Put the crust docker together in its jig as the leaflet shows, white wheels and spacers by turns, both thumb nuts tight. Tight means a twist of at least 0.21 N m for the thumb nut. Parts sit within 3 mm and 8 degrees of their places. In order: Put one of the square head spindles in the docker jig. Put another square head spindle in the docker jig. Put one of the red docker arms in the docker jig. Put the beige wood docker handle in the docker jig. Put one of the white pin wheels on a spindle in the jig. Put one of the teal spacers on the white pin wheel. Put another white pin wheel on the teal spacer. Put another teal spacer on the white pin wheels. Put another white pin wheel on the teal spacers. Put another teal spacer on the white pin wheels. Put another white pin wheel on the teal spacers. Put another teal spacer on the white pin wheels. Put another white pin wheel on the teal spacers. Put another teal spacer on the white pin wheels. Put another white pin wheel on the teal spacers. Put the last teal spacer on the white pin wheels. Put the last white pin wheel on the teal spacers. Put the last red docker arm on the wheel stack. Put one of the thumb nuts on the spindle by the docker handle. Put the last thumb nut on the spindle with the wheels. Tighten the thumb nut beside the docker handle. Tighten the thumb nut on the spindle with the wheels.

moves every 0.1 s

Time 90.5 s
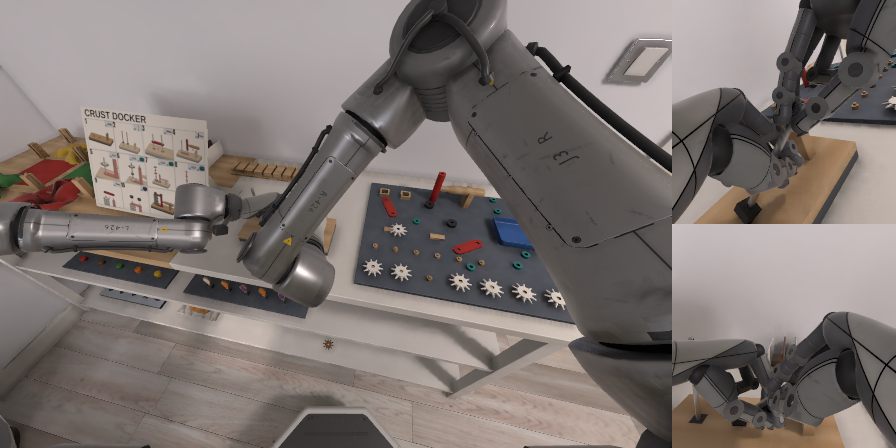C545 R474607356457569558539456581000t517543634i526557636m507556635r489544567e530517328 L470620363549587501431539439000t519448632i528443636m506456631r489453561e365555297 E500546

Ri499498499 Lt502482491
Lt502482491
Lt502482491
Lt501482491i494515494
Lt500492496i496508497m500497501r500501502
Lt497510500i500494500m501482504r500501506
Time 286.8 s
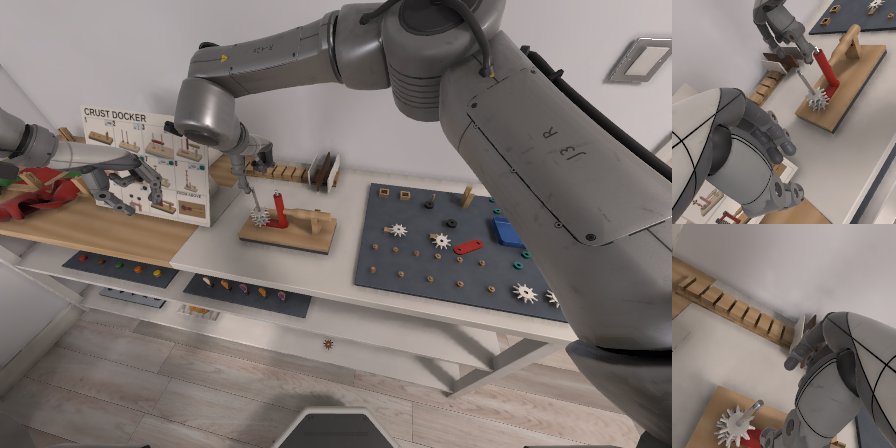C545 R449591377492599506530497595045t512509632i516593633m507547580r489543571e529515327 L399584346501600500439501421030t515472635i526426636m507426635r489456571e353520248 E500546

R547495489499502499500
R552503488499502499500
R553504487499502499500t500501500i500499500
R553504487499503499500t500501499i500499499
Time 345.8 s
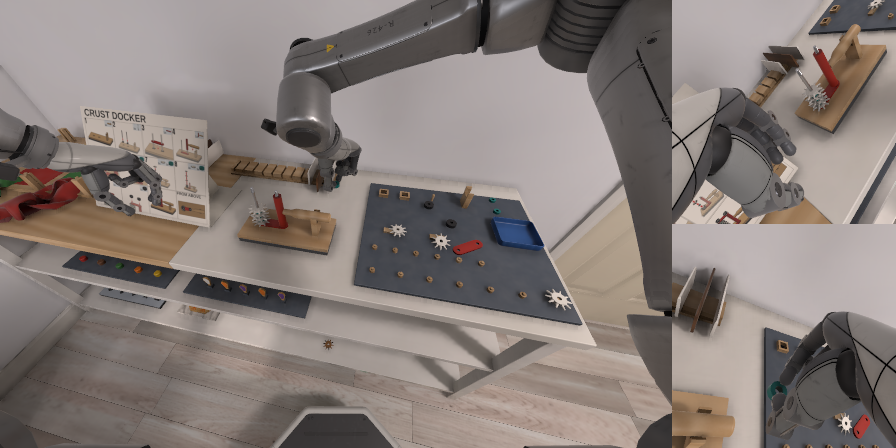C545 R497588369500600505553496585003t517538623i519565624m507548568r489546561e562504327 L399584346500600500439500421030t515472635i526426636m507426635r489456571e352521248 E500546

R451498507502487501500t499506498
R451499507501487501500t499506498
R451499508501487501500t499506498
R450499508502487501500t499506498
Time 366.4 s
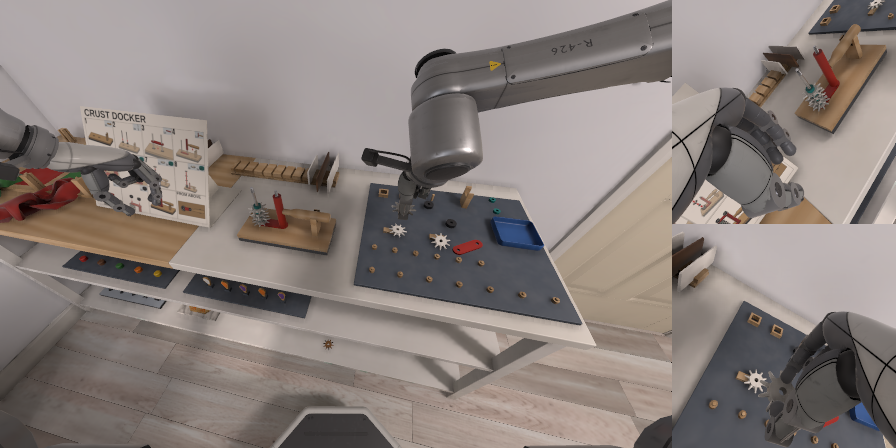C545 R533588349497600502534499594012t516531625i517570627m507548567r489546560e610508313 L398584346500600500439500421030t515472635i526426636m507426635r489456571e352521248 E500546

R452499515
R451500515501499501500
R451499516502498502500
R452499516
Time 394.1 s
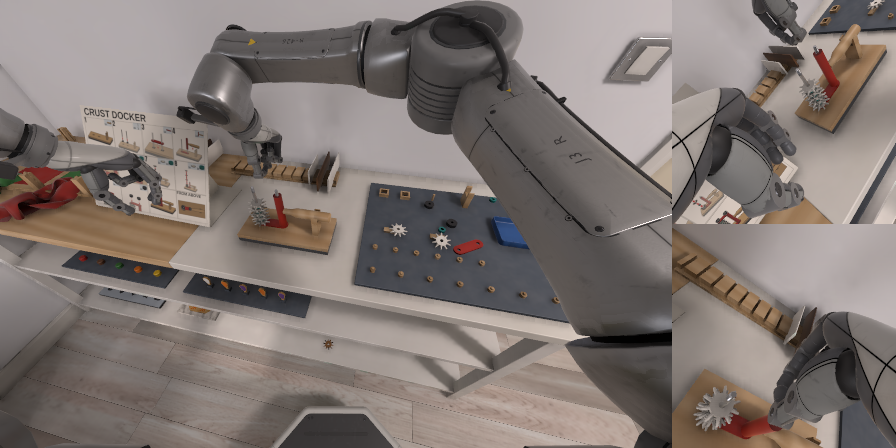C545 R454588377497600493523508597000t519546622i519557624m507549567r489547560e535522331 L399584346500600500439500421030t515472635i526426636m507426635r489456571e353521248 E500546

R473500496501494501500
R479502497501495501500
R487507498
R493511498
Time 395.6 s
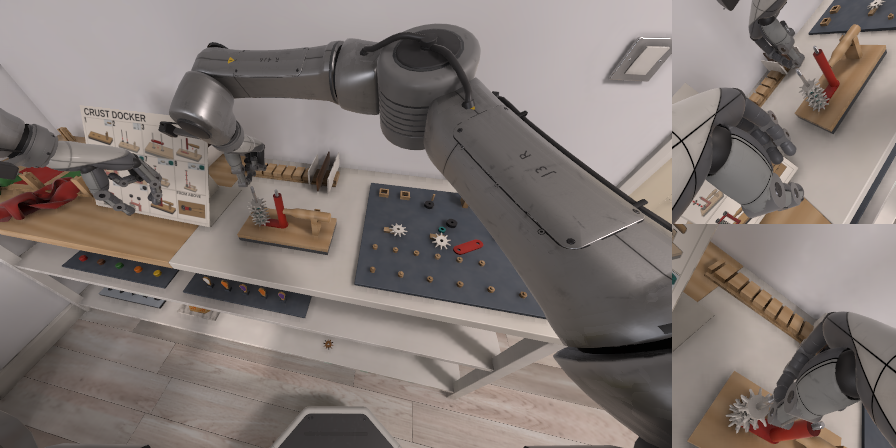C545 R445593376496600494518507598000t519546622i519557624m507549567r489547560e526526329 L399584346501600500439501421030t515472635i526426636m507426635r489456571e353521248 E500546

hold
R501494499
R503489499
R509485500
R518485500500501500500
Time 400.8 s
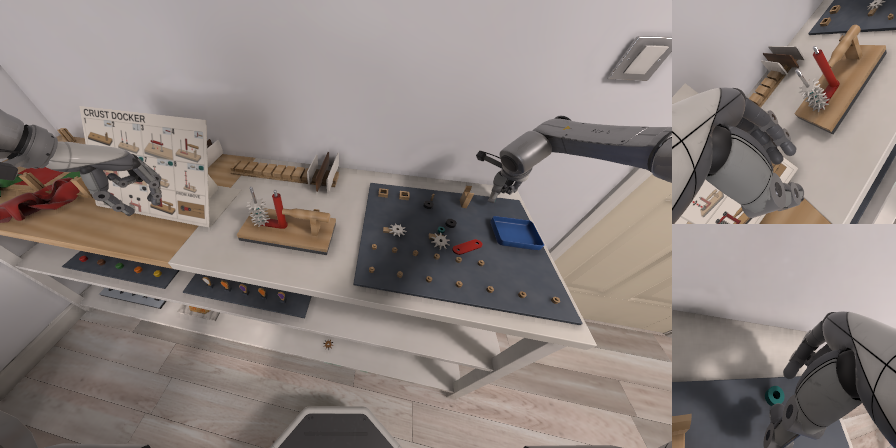C545 R629629408500600500572500569018t516527622i517575623m507547580r489543572e627543311 L398584346500600500439500421030t515472635i526426636m507426635r489456571e352521248 E500546

hold
hold
hold
R500500499500504500500
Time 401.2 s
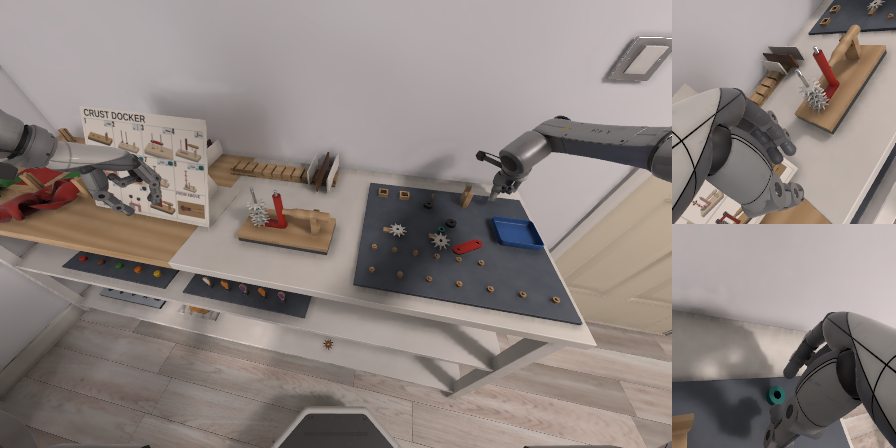C545 R628629408500600500573500569018t516527622i517575623m507547580r489543572e627543311 L398584346500600500439500421030t515472635i526426636m507426635r489456571e352521248 E500546

R500501499500509500500
R500502499500512500500
R501502499500513500500
R500503498500514500500
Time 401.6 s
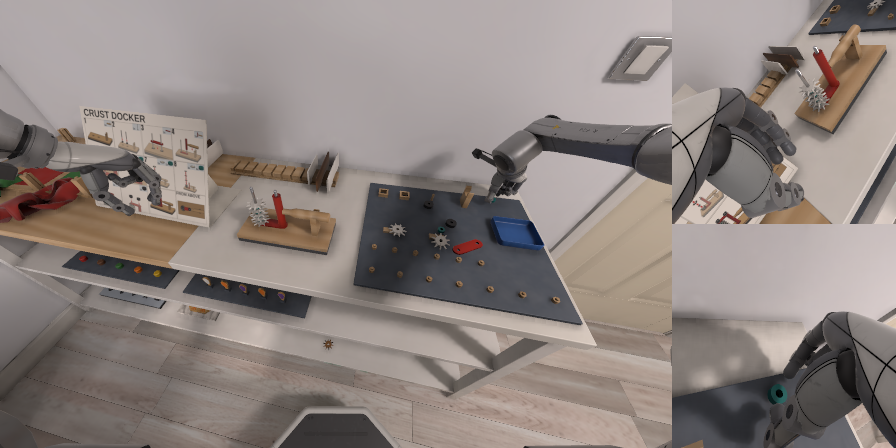C545 R629630408500600500584500555018t516527622i517575623m507547580r489543572e624543314 L398584346500600500439500421030t515472635i526426636m507426635r489456571e352521248 E500546

R500503498500514500500
R500502499500512499500
R500502499500509499500
R500502499500505500500
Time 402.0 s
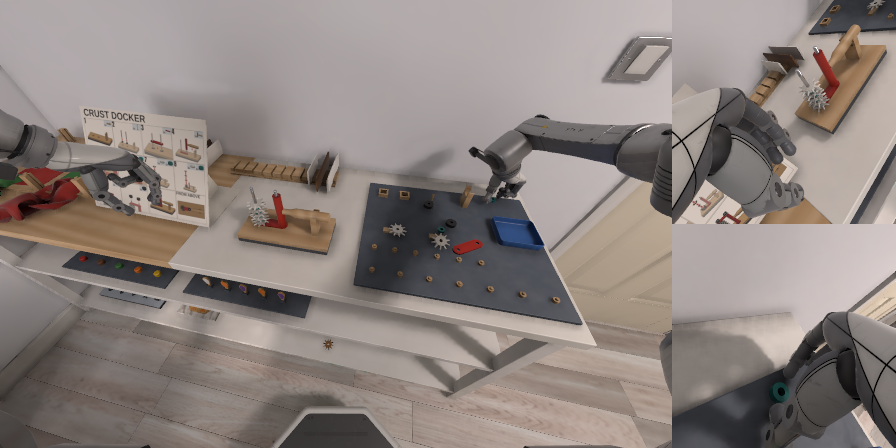C545 R629631408500600501591500541018t516527622i517575623m507547580r489543572e620545317 L398584346500600500439500421030t515472635i526426636m507426635r489456571e352521247 E500546

R500502499
R501502499
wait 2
Ri500500501
hold
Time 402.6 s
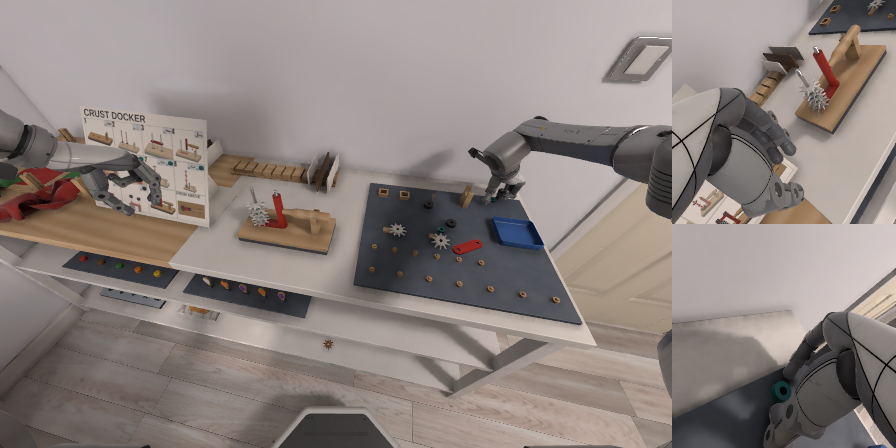C545 R629632408500600501591500541018t516527622i518574623m507547580r489543572e620546318 L398584346501600500439500421030t515472635i526426636m507426635r489456571e352521248 E500546

Rt501504500i500498501
Rt501505500i500495500
Rt501505500
Rt501505500i501495500
Rt501505500i501496500
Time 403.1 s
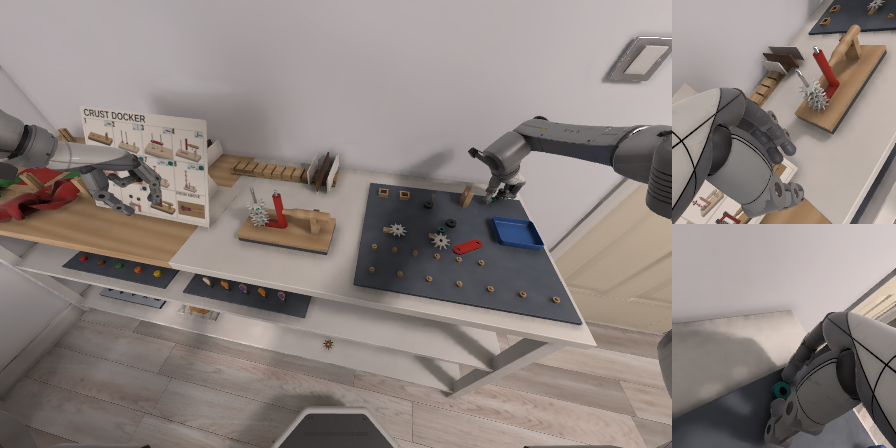C545 R629632408500600501591500541010t517532622i518570623m507547580r489543572e620546318 L398584346501600500439500421030t515472635i526426636m507426635r489456571e352521248 E500546

Rt501505500i501496500
Rt500501500i499500500
Rt500503499i500498499r500500499
Rt500505498i500495498m500500496r500500497
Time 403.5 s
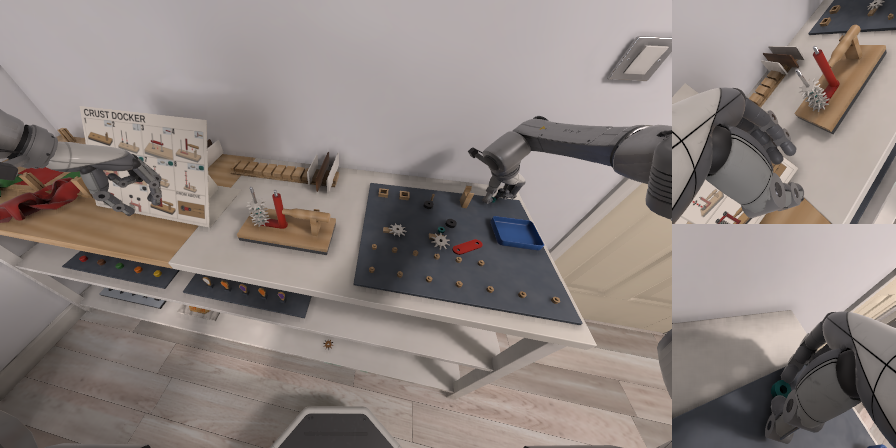C545 R629632408500600501591500541007t517535622i518568623m507547580r489543572e620546318 L398584346501600500439500421030t515472635i526426636m507426635r489456571e352521248 E500546

Rt500505498
Rt500505498i501494498r500500497
Rt500505499m500500497r500500497
Rt500505499i501495499m500500497r500500497
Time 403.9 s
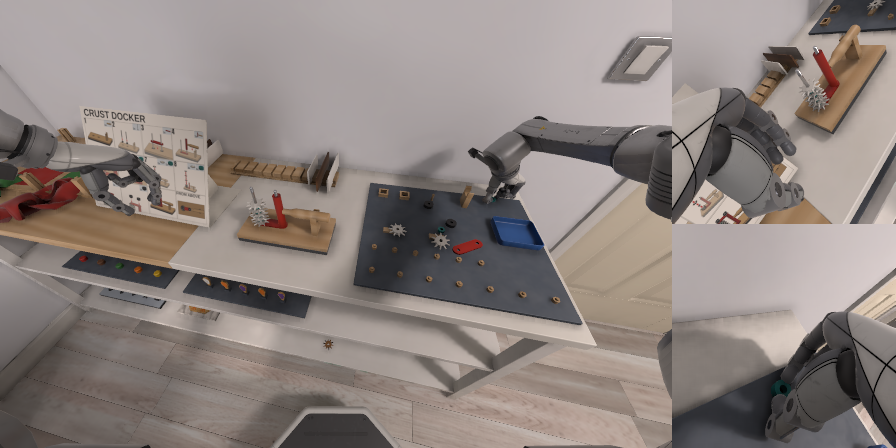C545 R629632408500600500591500541006t517536622i518567623m507547576r489543568e620546317 L398584346500600500439500421030t515472635i526426636m507426635r489456571e352521248 E500546

Rt500505499m500500497r500500497
R500500499t500505499m500500497r500501497
hold
Rt500505498m500500497r500501497
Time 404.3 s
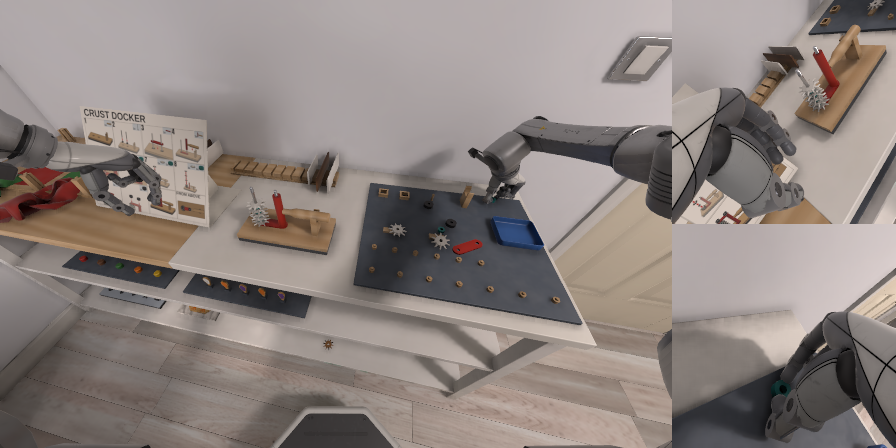C545 R629632408500600500591500541006t517536622i519567623m507547572r489544564e620546318 L398584346501600500439501421030t515472635i526426636m507426635r489456571e352521248 E500546

hold
Rt500505498m500501497r500501497
hold
hold
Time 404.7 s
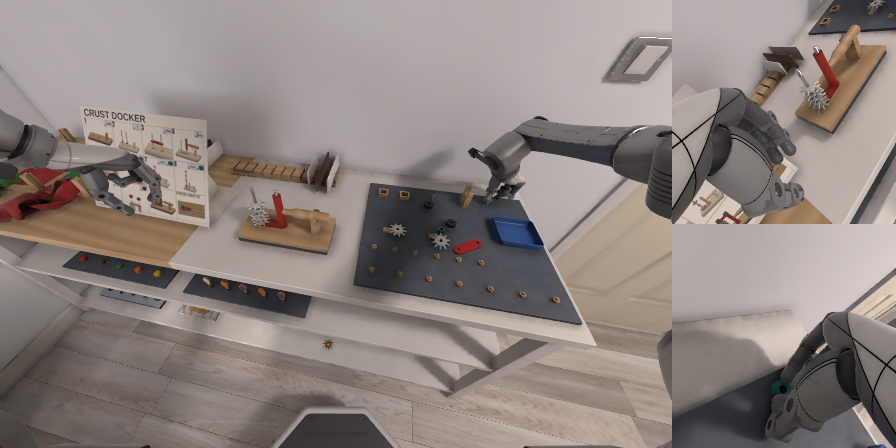C545 R629632408500600501591500541006t517536622i519567623m507548568r489545560e620546318 L398584346501600500439500421030t515472635i526426636m507426635r489456571e352521248 E500546

R500500499t500505499m500501499r500501499
R500499499
hold
R500498499
hold
R501497499
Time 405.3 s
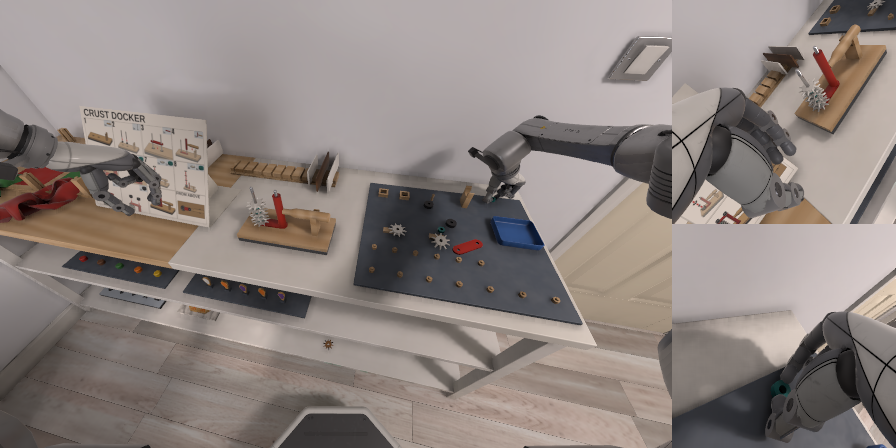C545 R629632408500600500591500541007t517536622i519567623m507549568r489546560e620545317 L398584346500600500439500421030t515472635i526426636m507426635r489456571e352521248 E500546

R501497499
R500497499
R500497499
R500496499
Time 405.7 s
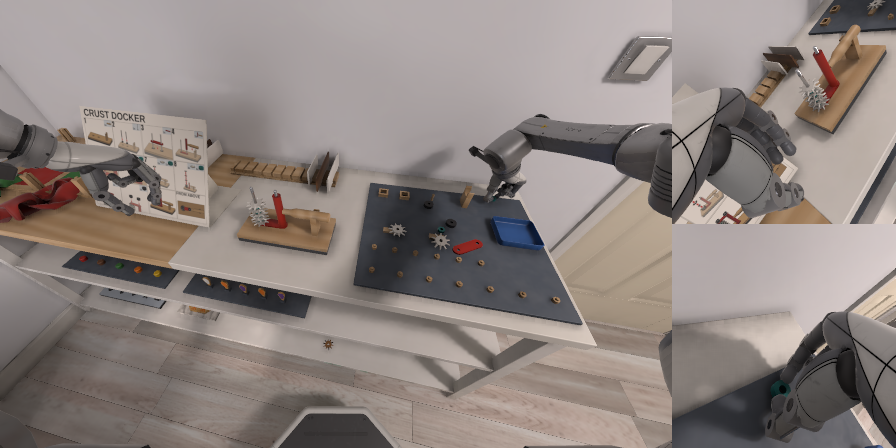C545 R629631408500600500591500541007t517536622i519567623m507549568r489546560e620545317 L398584346500600500439500421030t515472635i526426636m507426635r489456571e352521248 E500546

R500496499
R500496499
R500495499
R500495499
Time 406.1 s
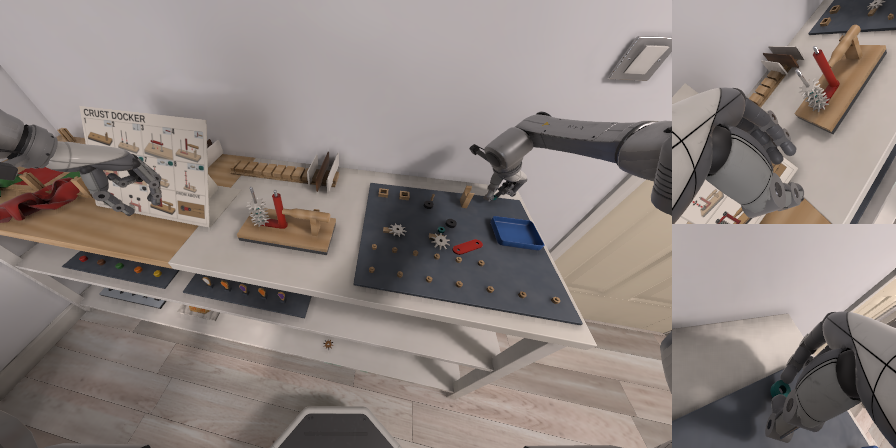C545 R629629408500600500591500541007t517536622i519567623m507549568r489546560e620544317 L398584346500600500439500421030t515472635i526426636m507426635r489456571e352521248 E500546

R500494499
R500495499
R500496499
hold
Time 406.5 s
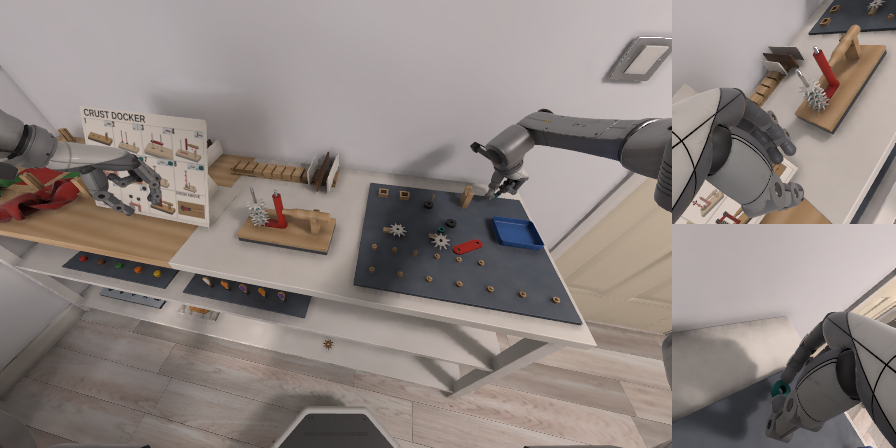C545 R629628408500600500591500541007t517536622i519567623m507549568r489546560e620543317 L398584346500600500439500421030t515472635i526426636m507426635r489456571e352521248 E500546

hold
hold
R500497498
R500493496
R499488494
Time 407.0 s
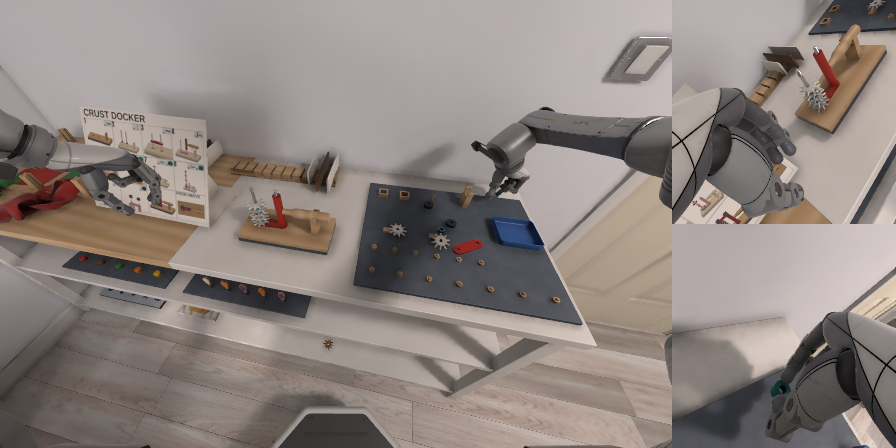C546 R628626407500600500591500541007t517536622i519567623m507549568r489546560e621542316 L398584346500600500439500421030t515472635i526426636m507426635r489456571e352521247 E500546

R498484493
R497479492
R495475490t500506499i501494498
R492471488
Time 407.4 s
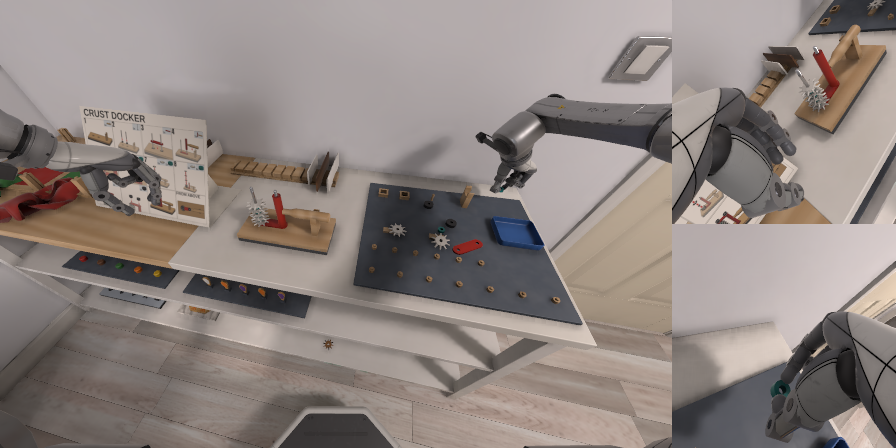C545 R627617404500600501591499541006t517536623i519567623m507549568r489546560e623537313 L398584346501600500439500421030t515472635i526426636m507426635r489456571e352521247 E500546

R487468486
R478469485499499500500
R468472484499497500500t500506498i500495499
R459479485499493500500t500504499i500497500
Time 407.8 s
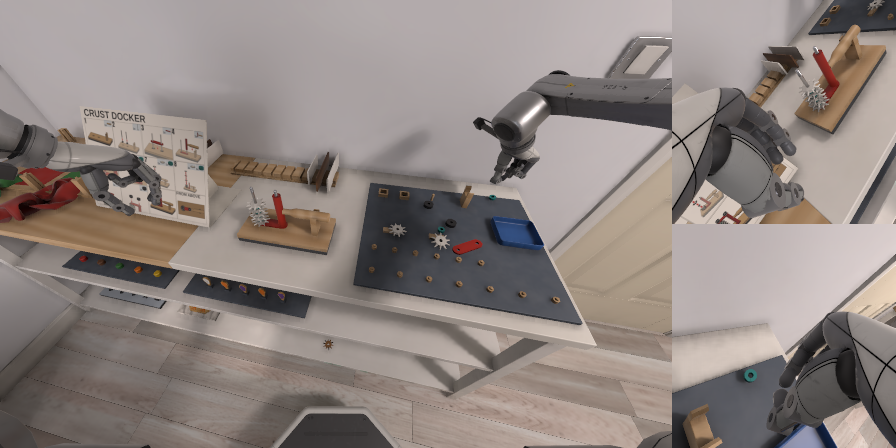C545 R616605398500600501590499544000t518542621i519561622m507549567r489546560e625529309 L398584346500600500439500421030t515472635i526426636m507426635r489456571e352521248 E500546

R455486487499491500500t500499501i499502502m500498513r500497511
R453492489499491501500t500501501i500500502
R452495490499492501500t500502502i500498502r500498510e488491509
R452495490499492500500
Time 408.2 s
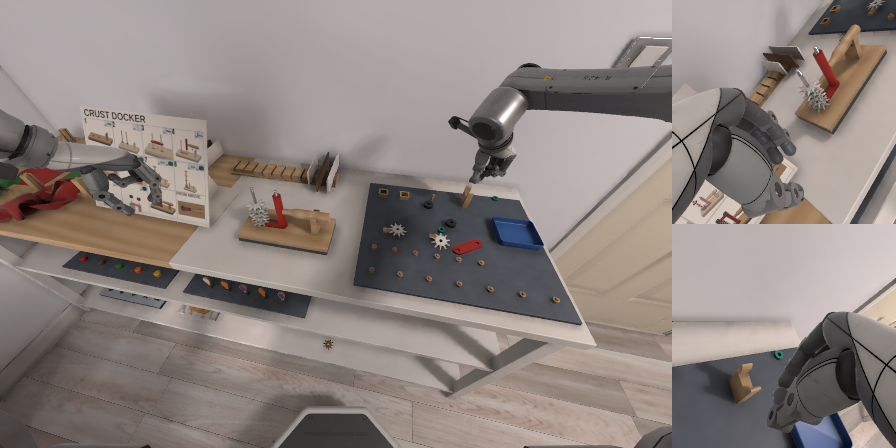C545 R597603393500600501584499554000t519544622i519560624m507547580r489543571e623524309 L398584346500600500439500421030t515472635i526426636m507426635r489456571e352521248 E500546

R452494490500492500500t500503500i500495500
R452494490500492501500t500502499i500497499
R451495489499492501500t501506498i501494497m500500498r500501498
R452495489499492500500t501508497i501493496m500500496r500500497
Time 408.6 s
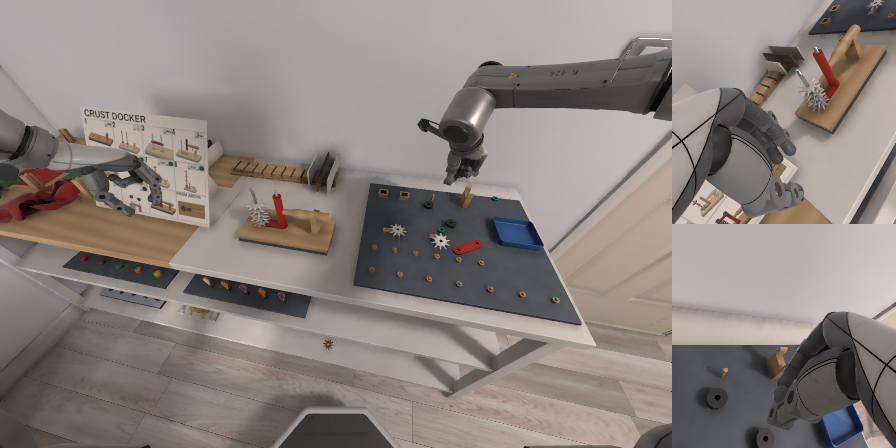C545 R576601389500600500577500564000t519545622i519558624m507547579r489544571e617522314 L398584346500600500439500421030t515472635i526426636m507426635r489456571e352521248 E500546

R451494490500492500500r500500497
R452494490500493501500i501494497m500500496r500500497
R453494490500493501500t500506498m500500497r500500497
R453494490500492500500m500500497r500500497
